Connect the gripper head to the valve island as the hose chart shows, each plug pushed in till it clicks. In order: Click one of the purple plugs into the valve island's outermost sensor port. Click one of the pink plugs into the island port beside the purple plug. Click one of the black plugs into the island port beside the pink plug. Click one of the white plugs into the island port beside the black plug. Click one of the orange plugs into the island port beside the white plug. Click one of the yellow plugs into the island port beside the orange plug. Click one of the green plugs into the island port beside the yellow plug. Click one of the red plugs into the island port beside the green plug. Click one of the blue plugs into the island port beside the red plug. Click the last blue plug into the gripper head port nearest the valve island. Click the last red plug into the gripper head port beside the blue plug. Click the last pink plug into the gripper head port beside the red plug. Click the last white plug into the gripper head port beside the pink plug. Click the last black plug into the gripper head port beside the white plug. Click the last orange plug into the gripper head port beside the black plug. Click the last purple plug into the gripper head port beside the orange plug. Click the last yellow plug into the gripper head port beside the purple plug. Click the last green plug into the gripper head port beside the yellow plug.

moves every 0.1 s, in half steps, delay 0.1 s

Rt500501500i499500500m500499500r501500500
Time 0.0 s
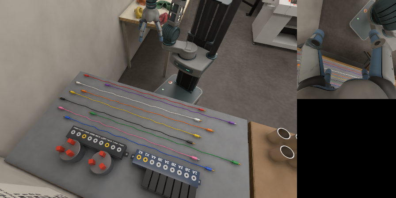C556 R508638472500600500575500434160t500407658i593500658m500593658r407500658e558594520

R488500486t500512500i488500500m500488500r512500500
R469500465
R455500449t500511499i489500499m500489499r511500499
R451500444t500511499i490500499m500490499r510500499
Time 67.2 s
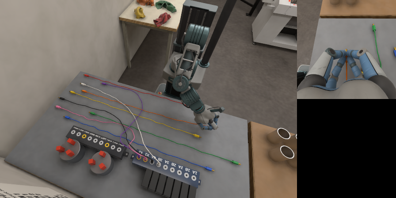C556 R594686331563574477427547451008t500488658i513500658m500515659r485500659e558596398

Rm500489495
R495494495499498504500r512500495
R480482483498494512500m500488494r512500494
R464472470497488524500m500487494r513500494
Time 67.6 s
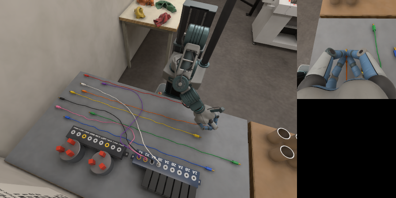C556 R593686330562575478426546450008t500488658i513500658m500515659r485500659e558596398

R448466458492482539500m500487493r513500493
R440466451491480549500m500486493r514500493
R441468449490478555500
R441474447490478557500m500485493
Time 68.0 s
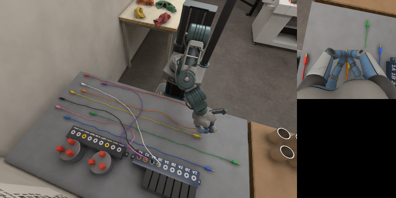C556 R583680323545587480424525440008t500488658i513500658m500515659r485500659e560596398

R441478449490476557500m500485492r515500492
R442480451490476555500
R442484451490478557500m500484492
R442488453490478557500m500484491r516500491
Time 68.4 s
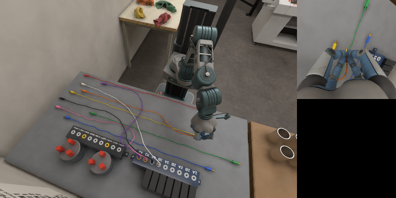C556 R568675311508597477434488426008t500488658i513500658m500514659r486500659e568597395

R442490453489476559500m500483491
R440494455489478559500r517500491
R440498455489478559500m500483491
R440500453489476559500m500482490r517500490
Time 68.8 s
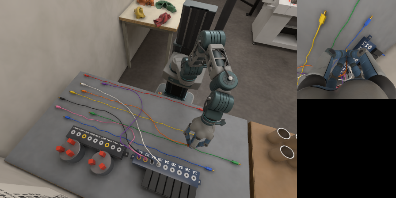C556 R555673300474592469458460419007t500488658i513500658m500514659r486500658e576599389

R436504452489476561500r518500490
R438510453489478559500
R438516455490478557500m500481489
R444522457491480549500r519500490
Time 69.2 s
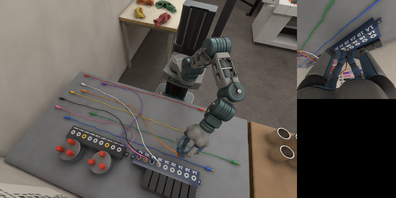C556 R541674290447573456491444417007t500488658i513500658m500514659r486500658e579604382

R453526465493486535500m500480489r519500489
R463528474495492520500m500480488
R474528482499496510500m500479488r520500489
R483522489
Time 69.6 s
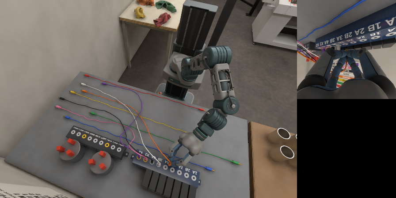C556 R532679283437559449510441420008t500488658i513500658m500514659r486500658e578609375

R495512495m500479487r520500488
Rm500478487r521500488
R500500502
Rm500477486r521500487
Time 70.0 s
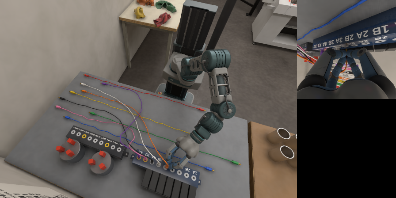C556 R531681282437558449512441420008t500488658i513500658m500514659r486500658e578609374

Rr522500487
R498502502500500502500
R495504503499500506500m500476485r523500486
R495506503
R498504502
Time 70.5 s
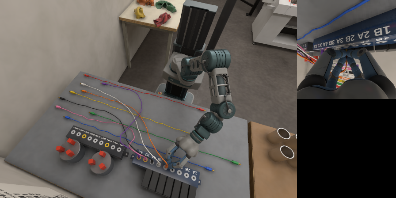C556 R530682283435556448513442420008t500488658i513500658m500514659r486500658e578610374

R500504502m500475484r524500485
R500506500
R500506500m500474484
R500506500m500474483r525500484
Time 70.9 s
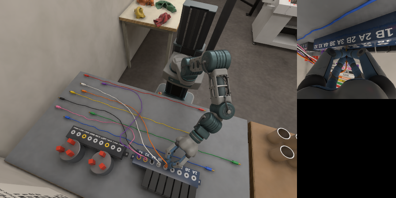C556 R530683283435556448513441420008t500488658i513500658m500514659r486500658e578610374

R500506500
R500506500m500473483r526500484
Rm500473483
Rm500472482r526500483
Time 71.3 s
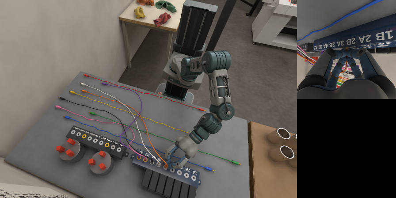C556 R530684283435556448513441420007t500488658i513500658m500514658r486500658e579611373

R500502500500500500500r527500483
hold
Rm500471481r527500482
R500504500r528500482
R500510500
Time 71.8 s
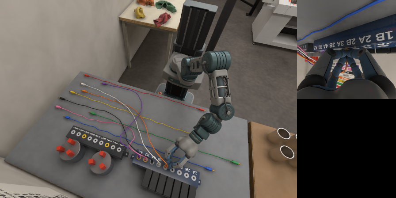C556 R530684283435556448513441420007t500488658i513500658m500514658r486500658e579611373

R500514500m500470480r529500481
R500520500
R500524500
R500524502505500497500m500469479r530500480
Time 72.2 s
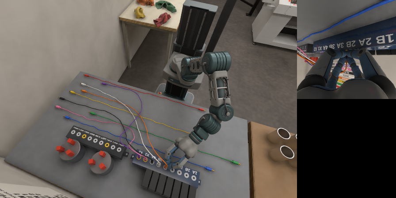C556 R530685283435555448513440421007t500488658i512500658m500514658r486500658e579611372

R500526500512500488500
R500522500522500473500m500469478
R498520500531500464500m500468478r530500479
R498516500536498459500r531500479
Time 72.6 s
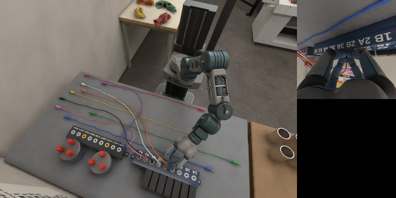C556 R530685283441565453507445416006t500489657i511500657m500514658r486500658e576610373

R500510500532498462500t500498501
R504510503522498475500m500467477
R504508503512498488500t500505500i495500500m500487493r512500493
R503504505m500495498r505500498
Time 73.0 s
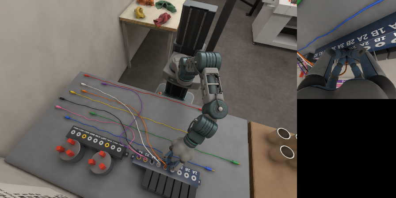C556 R530685283456582464498459409008t500488658i512500658m500515659r485500659e569611372

R504502503505500497500t500506500i494500500m500496499r503500499
R504498503t500507496i490500494m500487494r513500494
Rt500514490i480500486m500476486r524500486
Rt500523485i468500477m500467478r533500478
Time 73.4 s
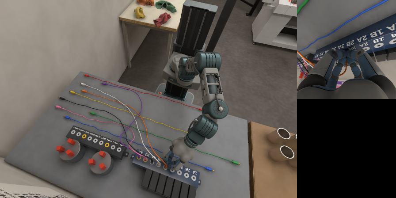C556 R531685283458584466497462408000t500491658i510500658m500510657r489500657e569611372

R498498500t500522486m500470480r530500480
Rt500521487
Rt500521487m500472481
hold
Rt500515490i476500484m500479486r522500486
R502498502t500502496i493500494m500495495r506500495
R505492505t500491500i507500499m500507500r493500500
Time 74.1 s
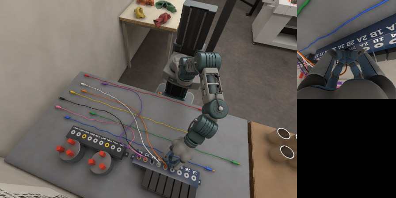C556 R531685283458584466497462408000t500491657i510500658m500509657r490500657e568611372

R511486510t500493501i506500500m500506501r495500501
R523474520t500488501i512500500m500512501r489500501
R538462530501502496500
R551456542502510484500i507500500
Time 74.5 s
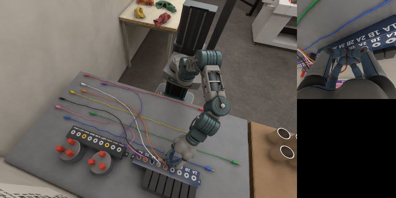C556 R533682285458584466497462408015t500482658i517500657m500517657r483500657e570609374

R558460549507520469500m500502500
R561468555509532451500i501500500
R566476562509540439500t500501500i499500500
R561486564511542435500
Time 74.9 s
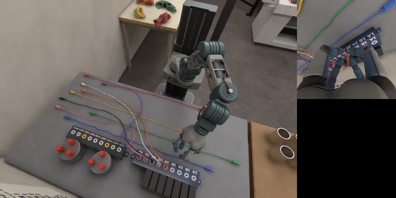C556 R545674295472592473478467408027t500476657i523500657m500523657r477500657e571603382

R558496561511542435500r501500500
R550506558511540435500
R548512558512540433500
R547520555512542431500
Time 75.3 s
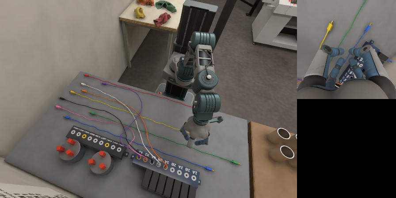C556 R561673309513598482438494422026t500478657i522500657m500523657r478500657e558599391

R547528553512542429500
R541536548510540431500
R534542541509538437500
R524542530507528453500
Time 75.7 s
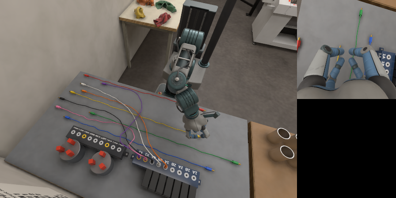C556 R571679319550584479424532444026t500478657i522500657m500523657r478500657e548599393

R514538516504516472500
R503526507502506486500
hold
hold
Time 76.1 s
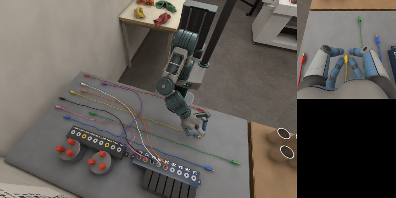C556 R574685322562574475425547453026t500478657i522500657m500523657r478500657e545600392

hold
hold
R502516500502500500500
R502534500
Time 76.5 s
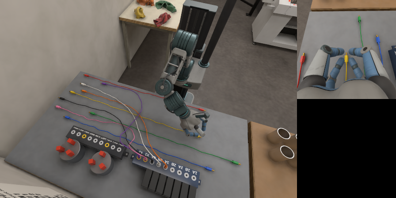C556 R574686322563574476426547453026t500478657i522500657m500523657r478500657e544600391

R502544500
R500542502
R500532502
R500524500
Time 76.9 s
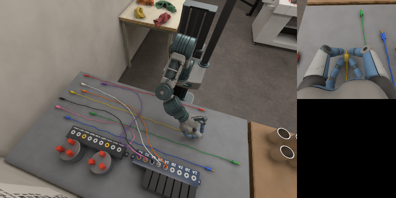C556 R574694322563574476426548453026t500478657i522500657m500523657r478500657e543603388

R500512500
R500504500
hold
Rt500505500i496500500m500496500r505500500
hold
